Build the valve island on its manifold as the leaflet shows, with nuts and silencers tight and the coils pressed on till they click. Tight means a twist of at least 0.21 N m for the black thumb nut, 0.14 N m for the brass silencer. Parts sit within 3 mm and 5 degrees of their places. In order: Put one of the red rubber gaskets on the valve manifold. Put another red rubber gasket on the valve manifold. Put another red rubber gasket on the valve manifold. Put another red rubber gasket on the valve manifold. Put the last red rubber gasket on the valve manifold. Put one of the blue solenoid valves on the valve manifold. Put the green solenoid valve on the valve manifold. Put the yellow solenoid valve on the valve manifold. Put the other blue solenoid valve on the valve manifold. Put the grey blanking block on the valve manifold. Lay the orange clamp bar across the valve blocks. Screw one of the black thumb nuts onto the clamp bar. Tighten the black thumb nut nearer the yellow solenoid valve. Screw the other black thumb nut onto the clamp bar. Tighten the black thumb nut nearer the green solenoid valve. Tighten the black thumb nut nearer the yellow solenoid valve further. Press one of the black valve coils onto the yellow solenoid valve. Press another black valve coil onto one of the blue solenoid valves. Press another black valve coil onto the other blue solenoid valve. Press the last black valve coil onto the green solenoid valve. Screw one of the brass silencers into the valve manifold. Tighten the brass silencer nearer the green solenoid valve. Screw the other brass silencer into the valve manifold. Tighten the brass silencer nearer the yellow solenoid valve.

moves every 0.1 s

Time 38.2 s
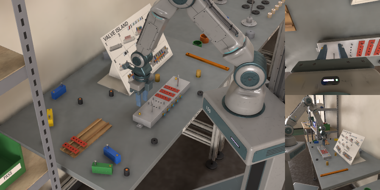C538 R498774581500600500556500583036e535636564

R447500460e481514470
R447500460500501501500
R448500460500501501500
R448499460
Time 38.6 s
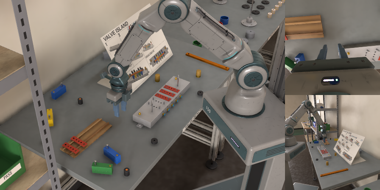C538 R478774566500600500557500582036e527643551

R447500460500501500500
R447500460
R448500460500501501500
R449500461500501501500
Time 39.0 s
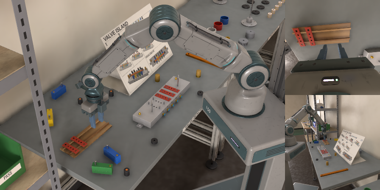C538 R453774547500600500559500581036e519655540

R452503464
R458506469
R473510480
R488512491
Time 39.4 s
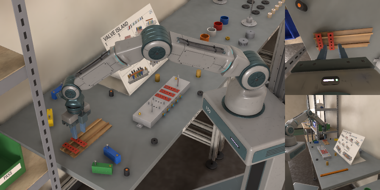C538 R438777536500600501559499581036e512669533

R496509497
R499505499
R500503500500501500500
hold
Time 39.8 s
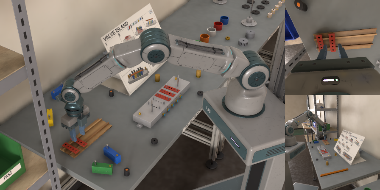C538 R437779535500600500560500580036e511672533

hold
hold
R501505500
R501511500
R501514500
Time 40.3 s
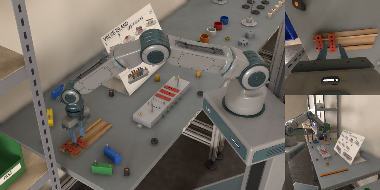C538 R438782535500600500560499580036e510673533

R500512501
R500508501
R500504500
hold
